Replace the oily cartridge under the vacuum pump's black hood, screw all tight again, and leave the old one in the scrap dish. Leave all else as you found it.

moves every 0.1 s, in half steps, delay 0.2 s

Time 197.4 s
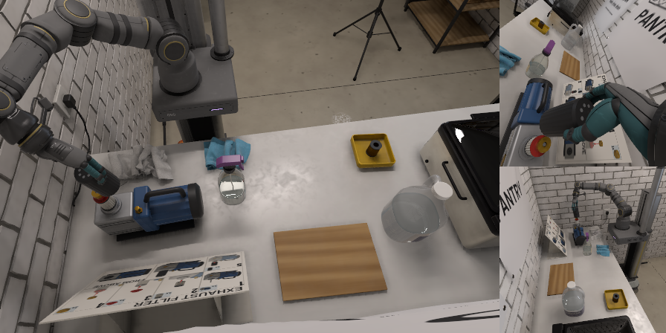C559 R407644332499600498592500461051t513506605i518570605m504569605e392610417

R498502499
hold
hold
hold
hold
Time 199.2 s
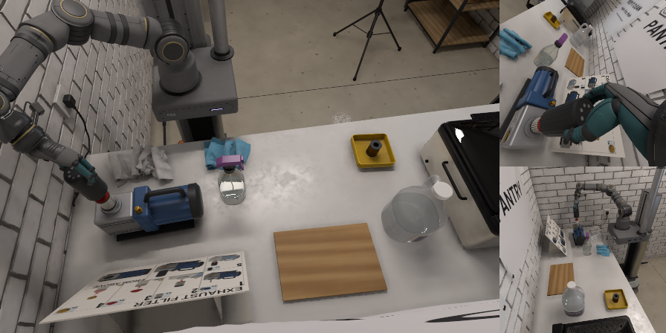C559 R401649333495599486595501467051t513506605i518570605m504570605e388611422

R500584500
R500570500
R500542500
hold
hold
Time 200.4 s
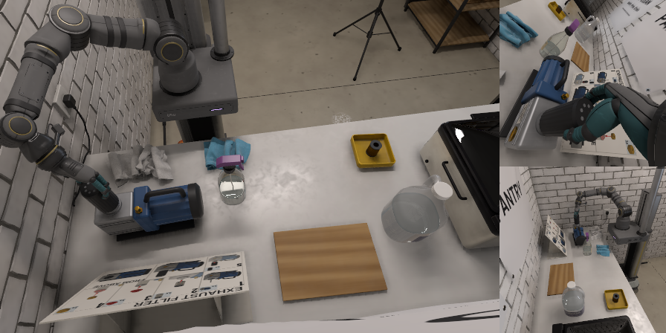C559 R401668333494599485594500467051t513506605i518570605m504570605e384617424

R500510500
hold
hold
R498500499
hold
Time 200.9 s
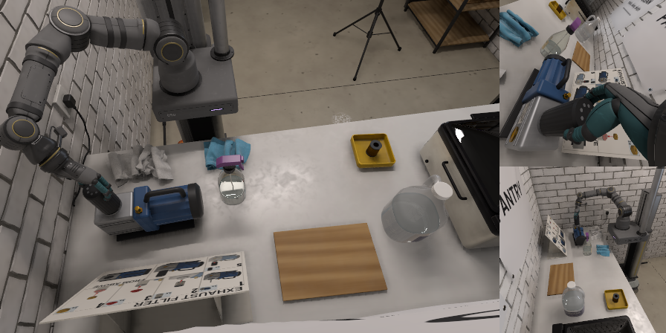C559 R401670333494599485595500467051t513506605i518570605m504570605e384617424

hold
R500500500500542500500
R501500498500586500500
R501500498500614500500
R501500498500616500500
R500500496500606500500
R500498496500594500500
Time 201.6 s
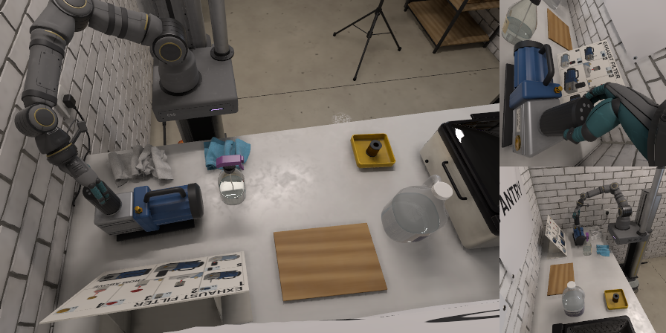C559 R400670332488599490567501426051t513506605i519570605m504570605e387608430

R500498496500582500500
R500498496500576500500
R499498497499574502500
R499498497499574502500
R499498497502578501500e580490470
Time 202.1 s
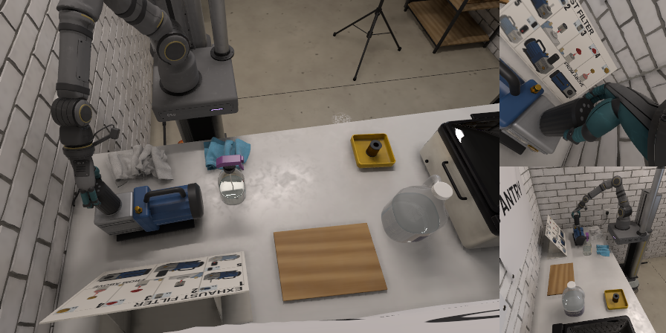C559 R399670332484599500504501400051t513506605i518570605m504569605e411589428

R500498496502586501500
R499500497501600503500
R499500497501612503500
R499500497501620503500t503523497i498487499m500491498
R499500497501622503500e515546423
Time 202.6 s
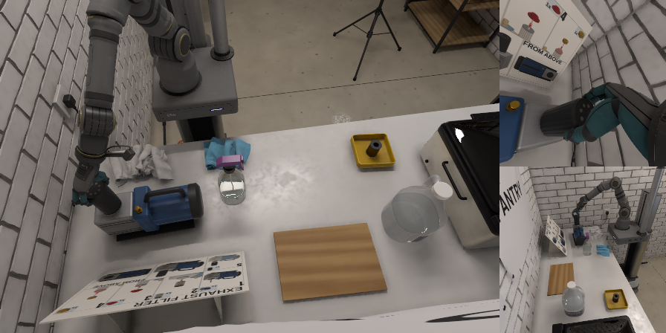C559 R398670333488599510440501420051t512506605i518570605m504569605e429587421

R499502497501622503500
R498502499502622501500
R498502499503622499500
R497502501503616499500t502517499i500490499m501493499
R500502500503580499500t501506500i500496500m500498500
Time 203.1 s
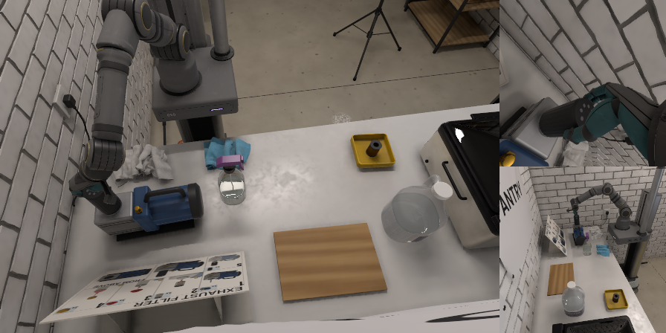C559 R397670334501599515400501503051t513506605i517570605m503569605e432597405

Rt500499500i500501500m500501500
Rt501498500i500501500m500501500
R503500499500492500500t501498500i500501500m500501500
R503500499497452501500t501497500i500502500m500502500
R504500500493410500500t500495500i500506500m500507500
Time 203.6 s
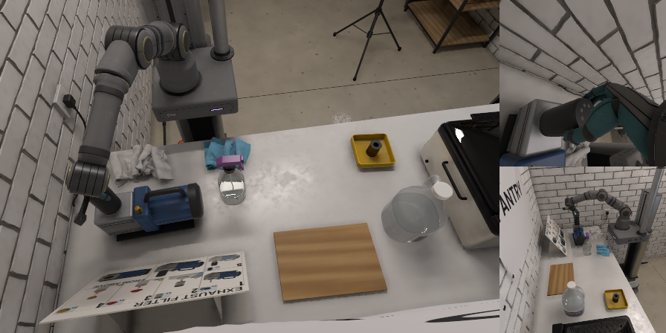C559 R398670335508599514411500546055t512504605i517572605m503572605e431609394

R505498503488380500500t500495500i500508500m501509500e502400596
R504498505487370499500i500506500m501507500
R502496504489368496500i500502500m501502500
R501496503490370494500
R497496501492382493500
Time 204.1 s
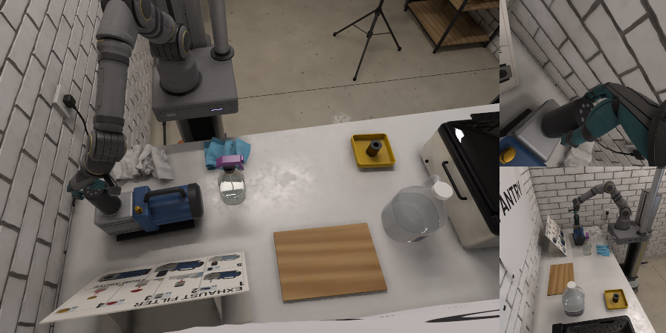C559 R398670334498600509404501472069t513499605i517580605m503581606e432593409

R496496500493396492500
R497496498495406493500
R497498498496408495500
R496498500498406496500e388524534
R497500498499398497500
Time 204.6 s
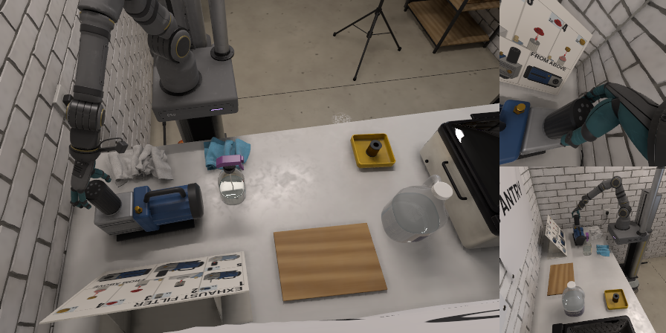C559 R398670333499600503460502408069t513499605i517580605m504580606e425586424

R497498498498386496500
R497496498498376496500e351606510
R496496500498370496500
R496498500498368496500
R498498499500368496500
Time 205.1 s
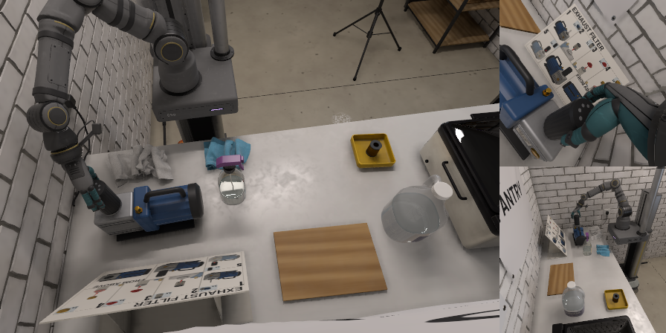C559 R400670332497600501544502410069t513499605i517580605m504580606e397597429

R500500500502398497500t500504500i501496500m500496500
R499502502502442497500
Rt500504500i500496500m500496500
Rt500504500i500496500m500495500
Rt500504500i500496500m500495500
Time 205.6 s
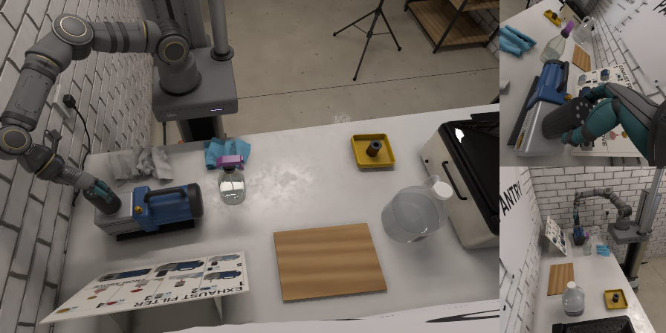C559 R401670332498600499594501466062t513502605i518576605m504577606e387618417

Rt500504500i500496500m500495500
Rt500499500i500496500m500495500
Ri500495500m500495500
Rt500502500i500499500m500499500
R500500500500502500500t500512500i500495500m500498499
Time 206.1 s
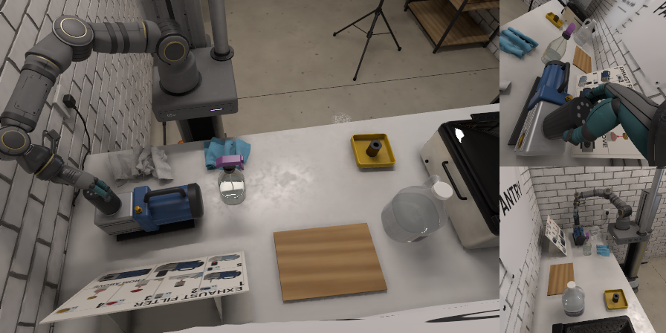C559 R401670332499600499594501466055t513504605i518572605m504571606e387619416

R498500499500530500500t501521498i500491499m500496498
R497500501500574500500t501524497i499487498m500493498
R499498502500610500500i499487499
R500498500500626500500t501523497i499485498m500491499
R500496500500624500500
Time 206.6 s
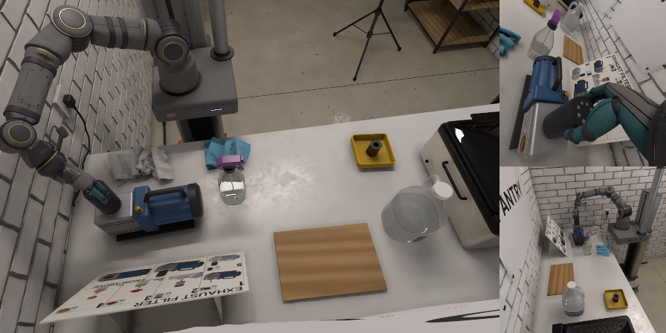C559 R400670332498600500581501442051t513507605i518571605m504570605e386615420

R501498498500616500500
R501496498500604500500
R501496498500594500500
R501496498499588502500
R500496500499586502500
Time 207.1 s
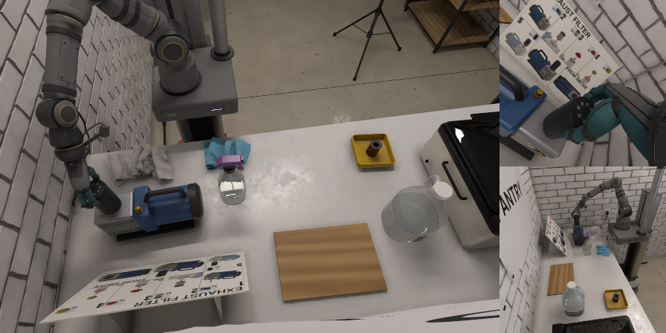C559 R398670332499600502504502400051t512507605i518570605m503570605e403593429

R500496500499588502500t503523497
R501496498500594500500
R501498498501604503500e556506463
R503498499501618503500
R503498499500626504500
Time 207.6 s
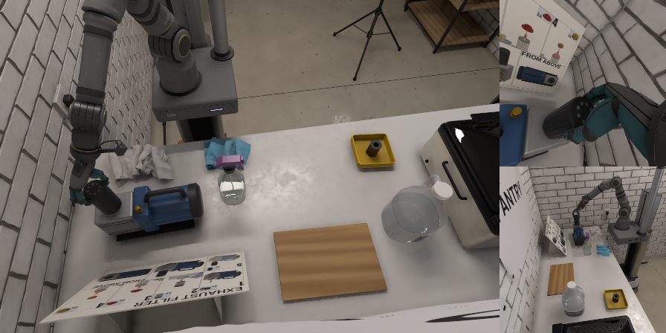C559 R397670333501600502438502421051t512507605i518571605m503570605e427586423

R503500499501630503500
R503500499501630503500
R502500497502632501500
R502500497502606501500t502512500i499492500m500496500
R502500497502562501500t501500500i500501500m501500500
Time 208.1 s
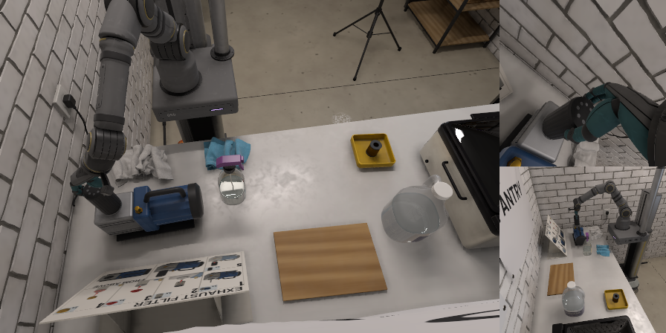C559 R397670335502600500400502509051t512507605i518570605m503569605e434593409

Rt501499500m500501500
Rt501499500i500502500m500501500
R501500498503474499500t501498500i500502500m500502500
R501500498502430501500t501497500i500502500m500502500
R503498499500392500500t501493500i500507500m500509500
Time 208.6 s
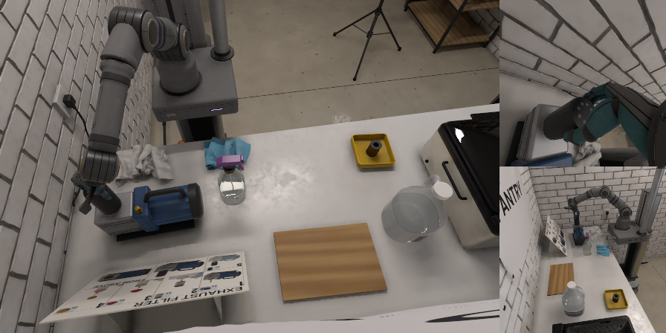C559 R398670335501600500410501544055t511505605i518573605m503572605e435602399

R502498501500374500500t501495500i500506500
R502496501500370500500m500505500
R500498500500370500500
R498496499500376500500
R498496499501388498500
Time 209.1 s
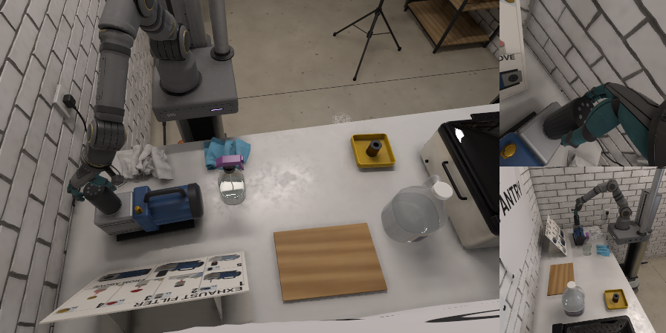C559 R398670334500600502408501461068t513499605i518579605m503580606e434590413

R498496496498398499500e437494537
R497498498498406499500
R497498498498408499500
R498498499499404497500
R501498498499392497500
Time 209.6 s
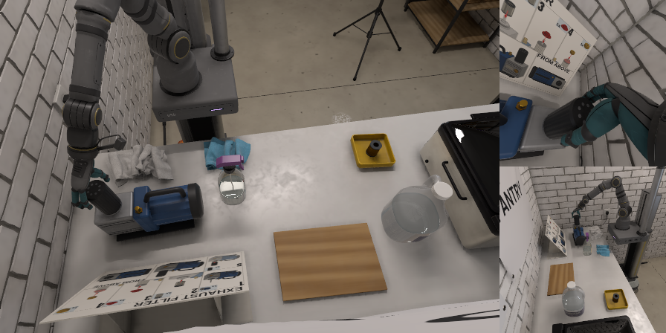C559 R398670333498600503468502405068t513499605i518580605m503580606e423586425

R498498499498380496500
R498496499498372496500e364610495
R498498499499370495500
R498500499500370496500
R500500500502384497500t500504500i500495500m500497500
